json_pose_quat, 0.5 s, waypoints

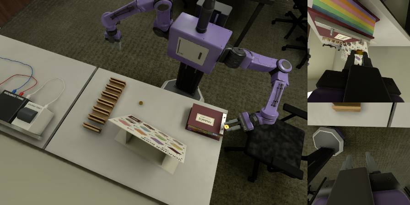R 299 -472 202, 0 0 -100, 37 -93 0, 42. L 410 397 134, 55 -67 -50, 77 64 -1, 25. Base. Camera 886 173 1048, -38 -22 -90, -52 86 1
{"right": {"position": [0.299, -0.472, 0.202], "rotation": [0.001, -0.982, -0.189, 0.002], "gripper": 0.042}, "left": {"position": [0.410, 0.397, 0.134], "rotation": [0.454, 0.366, 0.784, -0.215], "gripper": 0.025}, "base": [0.000, 0.000, 0.000]}

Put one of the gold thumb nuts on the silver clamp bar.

{"right": {"position": [0.299, -0.471, 0.202]}, "left": {"position": [0.413, 0.390, 0.121], "rotation": [0.454, 0.361, 0.786, -0.213], "gripper": 0.000}}
